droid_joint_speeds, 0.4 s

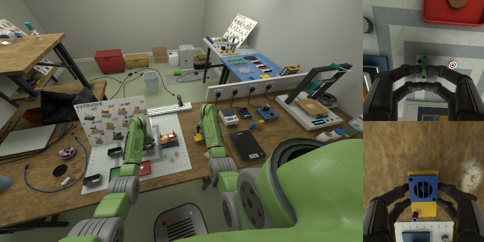R joints 14 -2 46 58 135 127 -55, 514 -301 43, 0 0 -100, -100 7 0, 54, tips 18 -35 146, 18 35 146, -18 35 146, -18 -35 146. L joints -14 16 24 58 139 121 61, 555 82 16, 0 0 -100, 3 100 0, 4, tips 18 10 131, 18 -10 131, -18 -6 129, -18 5 130. Torso joints 846. Base. Camera 107 -23 787, 60 -18 -78, -29 -96 0

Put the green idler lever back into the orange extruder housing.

[0.00, 0.00, 0.00, 0.00, 0.00, 0.00, 0.00, 0.69, 0.000, 0.000, 0.000, 0.000, 0.000, 0.000, 0.000, 0.000, 0.000, 0.000, 0.000, 0.000, 0.00, -0.02, 0.05, 0.02, -0.05, 0.08, -0.05, 1.00, 0.000, 0.000, 0.000, 0.000, 0.000, 0.000, 0.000, 0.000, 0.000, 0.000, 0.000, 0.000, 0.000, 0.000, 0.000, 0.000]
